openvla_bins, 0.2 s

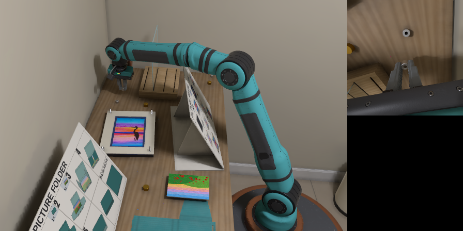R -247 -138 1695, 0 68 74, -98 -13 11, 14. Base. Camera 1001, 4 -79 -61

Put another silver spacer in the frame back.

150 134 92 131 138 135 0 128 128 128
